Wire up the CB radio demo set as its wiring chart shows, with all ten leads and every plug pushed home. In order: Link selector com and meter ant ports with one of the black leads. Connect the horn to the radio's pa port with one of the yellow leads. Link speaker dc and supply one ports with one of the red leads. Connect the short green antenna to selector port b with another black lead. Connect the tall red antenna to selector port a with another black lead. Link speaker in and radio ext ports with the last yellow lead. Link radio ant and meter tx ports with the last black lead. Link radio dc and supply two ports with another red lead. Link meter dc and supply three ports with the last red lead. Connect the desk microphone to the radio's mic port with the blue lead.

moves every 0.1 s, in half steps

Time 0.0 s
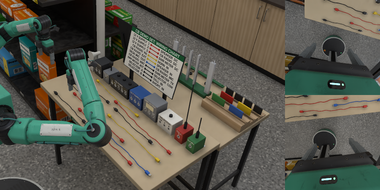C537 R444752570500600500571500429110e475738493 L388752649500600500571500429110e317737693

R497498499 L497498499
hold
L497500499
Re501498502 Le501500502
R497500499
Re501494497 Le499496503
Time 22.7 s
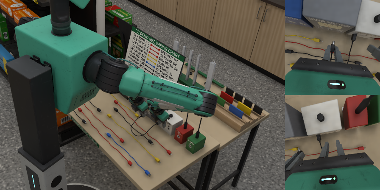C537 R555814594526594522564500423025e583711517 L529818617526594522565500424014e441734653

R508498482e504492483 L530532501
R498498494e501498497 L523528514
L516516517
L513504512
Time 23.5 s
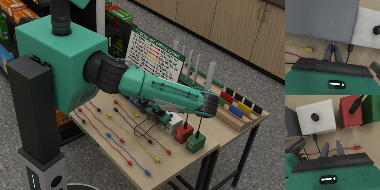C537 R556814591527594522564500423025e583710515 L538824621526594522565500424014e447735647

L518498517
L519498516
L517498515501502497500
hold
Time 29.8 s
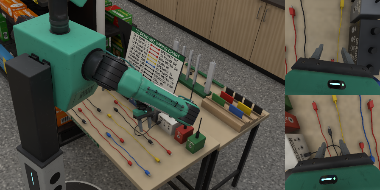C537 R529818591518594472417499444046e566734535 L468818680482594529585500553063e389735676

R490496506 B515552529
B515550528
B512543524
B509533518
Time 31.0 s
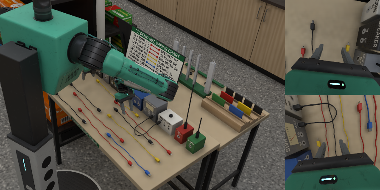C537 R505818622522594474423500436046e549734569 L436818705480594526579500561063e359735693

hold
hold
R503502501 L503502501
R521518520 L520518518
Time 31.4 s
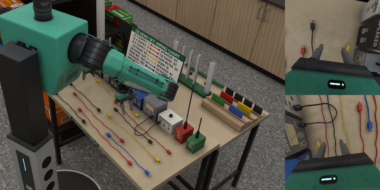C537 R506818622522594474423500436046e549734569 L436818705479594527579500561063e360735693

R541534537500498500503 L540536535
R552544543 L550544542
R549546541500498500495 L548544539
R530542525 L529540523
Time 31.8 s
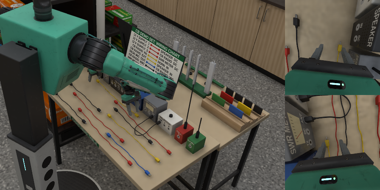C537 R516827631522594473424499435044e547736573 L446827714479594526579501561063e372738690

R509534507 L507534508502502499500
R497518499502500499500 L497518499
L497504497502500499500
hold
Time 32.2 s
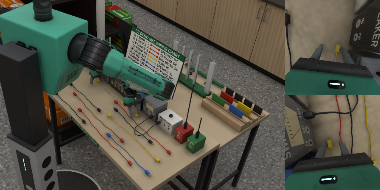C537 R517832632522594474424500435044e545737574 L447832714479594527579500561063e375740688

hold
R499498498500500500460 L500498500500500500460
R497498499500500500460 L497498499500500500460
R497498499500500500468 L497498499500500500460
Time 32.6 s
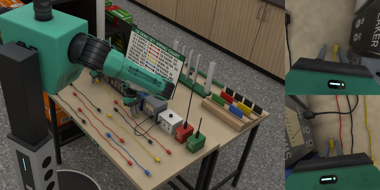C537 R517832632522594474424500435014e545737574 L447832715479594527579500561029e375740688

L497498499500500500471
hold
hold
hold
hold
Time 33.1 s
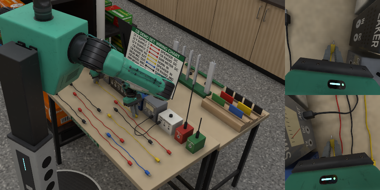C537 R517832632522594474424500435014e545737574 L447832715479594527579500561014e375740688

hold
hold
R497498499 L497498499
L496498500
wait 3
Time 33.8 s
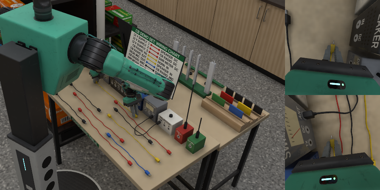C537 R517832632522594474424500435014e545737574 L447832715479594527579500561014e375740688

R497482499 L499484498
R497466499500498500500 L499468498500502500500
R497454499500490500500 L497456499500510500500
R492452501500478500500 L493450499500520500500
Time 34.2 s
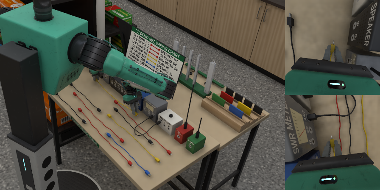C537 R517828632522594474425500434014e547735574 L447828715480594527580500560014e373737690

R482448509500470500500 L483446505500530500500
R468446517500464500500 L474446511500534500500
R456452529499462498500 L466454516500536500500
R446462537499462498500 L460462523500536500500
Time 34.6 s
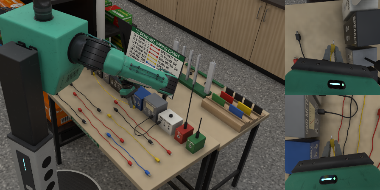C537 R511816636529594482446500416014e548731578 L442816717487594532593500537014e362730696

R442472543500464500500 L457474526500536500500
R442480548500464500500 L460482529500536500500
R441488550500462500500 L461488531500536500500
R443492556502462499500 L463492530500536500500
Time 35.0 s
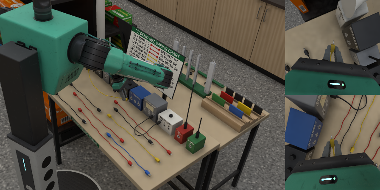C537 R498812646533594490471500404014e543731590 L434812723497594534599500510014e350723699

R444496558500464500500 L465496530500536500500
R442500558500464500500 L465500531500536500500
R441502561503464501500 L467500531500534500500
R441504561503462501500 L468502528500534500500
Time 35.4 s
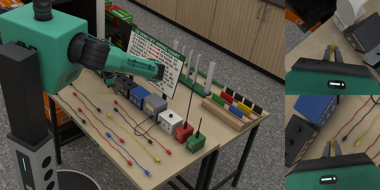C537 R486812660534594499498500400014e534731603 L426812731506594534599500483014e340718700

R441502563500462500500 L470502527500536500500
R442502565500462500500 L470502527500536500500
R443506567501464502500 L475506528500536500500
R446510569501464502500 L482510529500536500500
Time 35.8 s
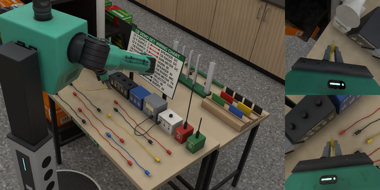C537 R473813675533594509526500404014e523730615 L420813737515594531590500457014e334714700

R458518571502462499500 L493518531500536500500
R469526571503462501500 L502526527500536500500
R481532564501462502500 L518532518500536500500
R492532555501464502500 L529532512500534500500
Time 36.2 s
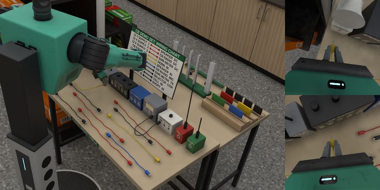C537 R465819690529594517552499415014e512729622 L420819744523594525575500434014e336714701

R503528538503472501500 L528528506502526499500
R507522523502482499500 L521520504502518499500
R504510509 L511508500
R501500502500498500500 L502500499
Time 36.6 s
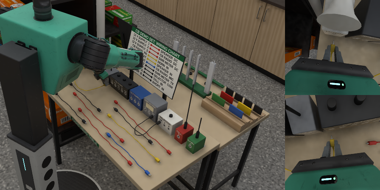C537 R466824697527594522564500424014e508730624 L425824745526594522565500424014e342717701

hold
hold
L503496497501502502500
hold
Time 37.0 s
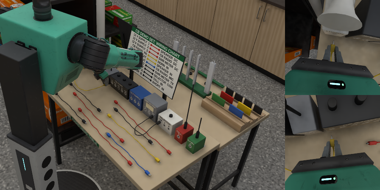C537 R466824697527594522565500424014e508730624 L425824745526594522565500424014e342717701

R503498497 L500498496500500500500
R504498494
hold
L501496497
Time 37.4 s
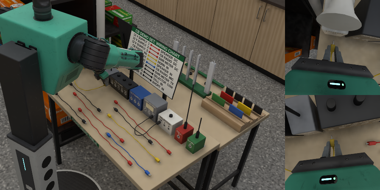C537 R466824697527594522564500424014e509730624 L425824745526594522565500424014e342717701

R501498497
hold
R506498498 L503496501
R513500501501498502500 L507494512
R521502504 L514494518
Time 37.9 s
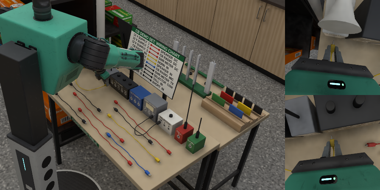C537 R468824697526594522565500424014e509730623 L425824747526594522565500424014e343717701

R521500509 L518496517
R521498513 L519498514
R519498516 L521498515
R524498516 L522496517
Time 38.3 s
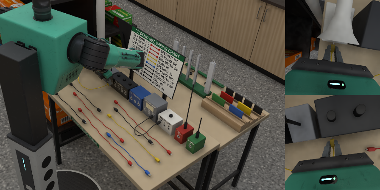C537 R472824700525594522565500424014e510729624 L430824750526594521565500424014e348718701

R526500517 L522494517
R524500516 L521494515
R521500513 L519494514
R514500507 L512494508
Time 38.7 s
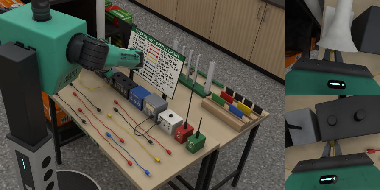C537 R473824701524595521565500424014e510729624 L431824751525595521565500424014e352719701

R504502498 L502494499
R498502494 L496494495
L498494494
hold
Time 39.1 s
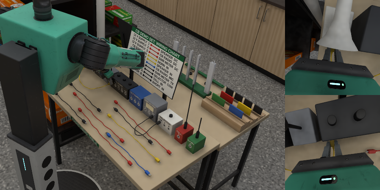C537 R473824701526594523565500424014e510729624 L431824751526594522565500424014e350718702

L500494496
hold
R500500496500500500514 L500494496502500499515
R500500496500500500511 L500494496502500499511
hold
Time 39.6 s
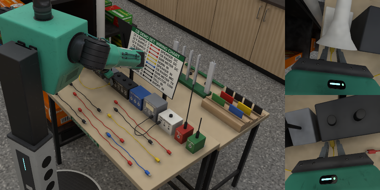C537 R473824701526594523565500424025e510729624 L431824751526594522565500424025e349718702

hold
R498488494 L498488494
R497464493 L495464493
R498446484500504500500 L493446488500498500500
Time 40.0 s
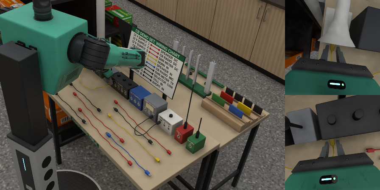C537 R472821700526594523565500424025e512727624 L430821751526594522565500424025e347716702

R505446465500510500500e534484488 L490444480500492500500
R519460440500516500500 L496458469500484500500
R541476416500522500500 L511474459500478500500
R558490405500526500500 L525488451500476500500
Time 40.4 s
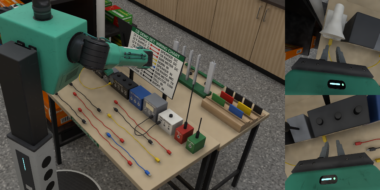C537 R476813689528594520556501417025e523724618 L430812745524594525573500431025e342712703

R567500404500528500500 L531498449500474500500
R567504404498528501500 L531502449500474500500
R564502403498528501500 L533500448500474500500
R562500403499528498500 L532500450500474500500
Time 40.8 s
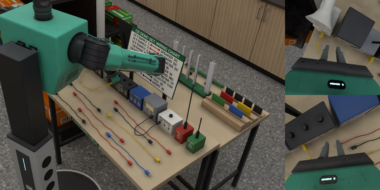C537 R490813668531594513538501407025e537724604 L436812734518594529585500447025e346715702

R563500405499528498500 L533500448500476500500
R564500409500528500500 L533500448500476500500
R562500410498528501500 L535500447500474500500
R560502409498528501504 L533500450500474500504
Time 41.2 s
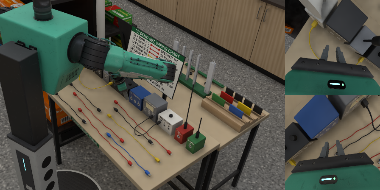C537 R504813648533594506518500402025e548723588 L443813724512594532593500464025e353720701

R560504409500528500500 L535500447500476500500
R562504408500526500500 L534500445500476500500
R562502410499526498500 L534502445500474500500
R561502412499528498500 L535500447500474500500
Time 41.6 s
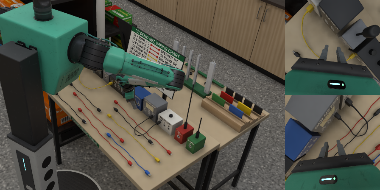C537 R517814629534594500498501400029e556720569 L451813712506594534598500482029e362725699

R559502411500528500500 L536500446500474500500
R558500414498526501500 L536502444500474500500
R558500416498526501500 L537502444500476500500
R557502416500528500500 L537500444500476500500
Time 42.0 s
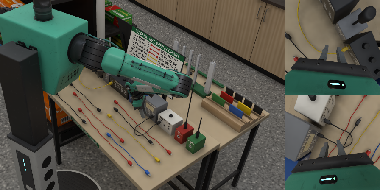C537 R531814610533594492477500403029e561715551 L459814700499594534600500502029e373730695

R554502415500528500500 L537500444500474500500
R553500418499528498500 L537500442500474500500
R554500420499528498500 L537500442500476500500
R553500422500526500504 L537504442500476500504
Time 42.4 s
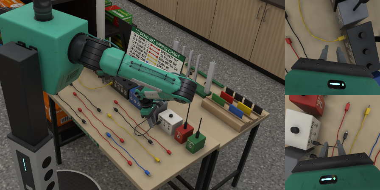C537 R543815592531594486457500410029e563709534 L468814688493594533598500521029e385735689

R553506422500526500500 L538506439500474500500
R553510422500528500500 L540510438500474500497
R551514425500528500497 L540516438500476500500
R549518428500526500500 L538520439502476499500
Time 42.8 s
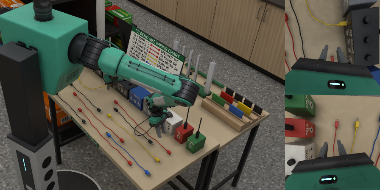C537 R555818575527594480439500420030e562702522 L477817675486594531592501539030e398740680

R544520432500526500500 L535522443502474499500
R535520443500526500500 L531522449499474498500
R528516456499524498500 L525516460499478498500e538520454
R517510472499518498500e502494499 L515510472500484500500
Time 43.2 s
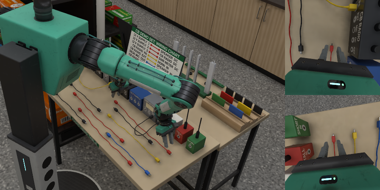C537 R563823563522594475425500434030e561700517 L484822664481594528583500556030e407744669

R505502487 L505504487
R500498496500502500500
hold
hold
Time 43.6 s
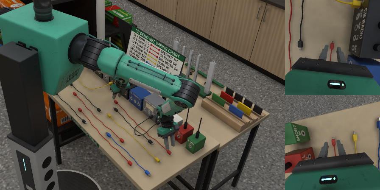C537 R565823561521594474423500437030e561699517 L485822662479594528581501559030e409745667

hold
hold
R494498502
R493496503
hold
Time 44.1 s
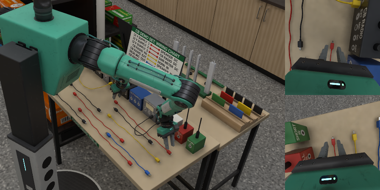C537 R564823561521594474423500437030e561699517 L486822662479594528581500558030e409745667

hold
R497498499
R497500499500500500496 L497498499500500500496
R497514499500502500500 L496514502499496498500
R495534498499506498500 L494538502501494497500
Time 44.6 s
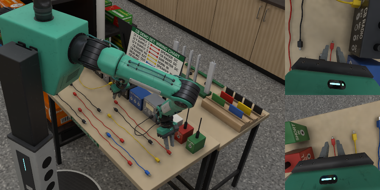C537 R564824561521594474422500437026e561700518 L485824662480594527581500559026e409745666

R493540499 L494546502502494499500
R496536500500502500500 L497538499
R497524499 L497524499
hold
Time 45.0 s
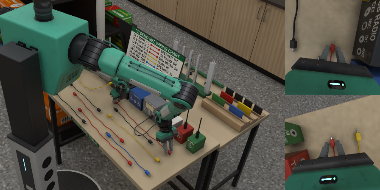C537 R564832561521594473421500439026e561706522 L485832663479594527579500562026e410748663

hold
hold
R498498501500500500474 L498498501499500498474
hold
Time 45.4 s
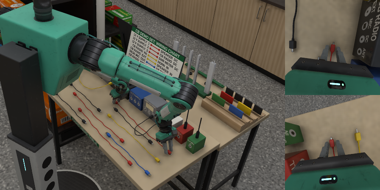C537 R563833561521594473421500439016e561706522 L485832663479594527579499561025e410748663

L497498499
hold
hold
R497486499 L497486499
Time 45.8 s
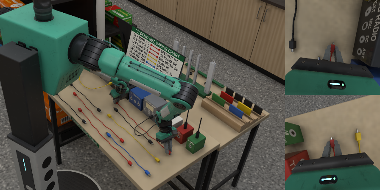C537 R563832561521594473421500439014e561706522 L485832663479594527579499561014e410748663

R497472499 L497472499
R490454496499492498500 L490456496500508500500
R478442489499482498500 L476444488501516502500
R455438486500474500500 L456438483500524500500
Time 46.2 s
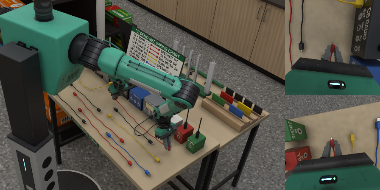C537 R561822560524594475427500432014e561700517 L482822661482594529584499555014e406746668

R433440484500468500500 L438438480500530500500e451476559
R420448494500466500500 L424450488501534502500e445466566
R413458510500464500500 L417460504499534503500
R418474538498464501500 L424476527499532503500
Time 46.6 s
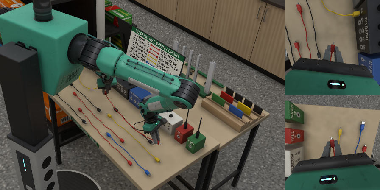C537 R543812561529594482447500415014e560696512 L466812660490594533595499532014e393740682

R427486564500466500500 L435486548499532503500
R436494582500466500500e511548569 L448496562500532500500
R443498588500466500500 L456500568500532500500
R445500592500464500500 L461502568500534500500
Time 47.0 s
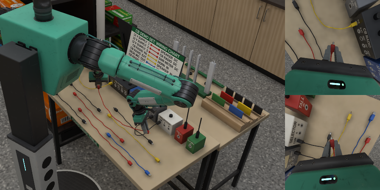C537 R530811579533594490470500404014e562705524 L456811674498594534600499508014e379732693

R446502591500464500500 L465500568500534500500
R446502595500464500500 L463500569500532500500
R447502597500466500500 L464502565500532500500
R447502597500466500500e490534597 L466502564500532500500
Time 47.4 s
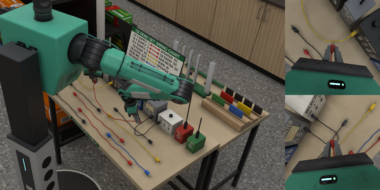C537 R519812600534594498497499400014e561716543 L449812688506594534599500483014e367724699

R447502597502464499500 L466502566500534500500
R446502600502464499500 L469502567500534500500
R447502602501466502500 L467502563500532500500
R447502602501466502500 L469500562500532500500
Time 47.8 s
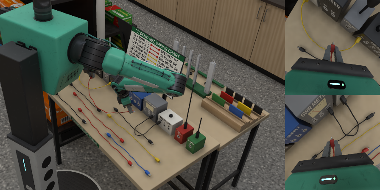C537 R508813622533594508523500403014e557722563 L442813703514594531591500459014e356717703

R447502602500464500500 L470500564500532500500
R451508602502464499500 L476508564500532500500
R461516605502464499500 L485516564502534499500e478492500
R474528595500466500500 L499526556502534499500e499504498
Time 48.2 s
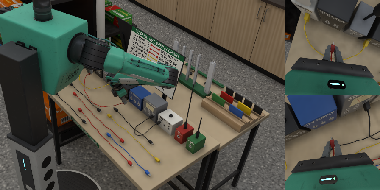C537 R499816645531594516548499413014e550725582 L438816717522594527578500437014e349712704

R488538581501466502500 L515536541500532500500
R502538562501470502500 L523536530500526500500
R510532541501480502500 L523530519500520500500
R508518520503490501500 L514518507
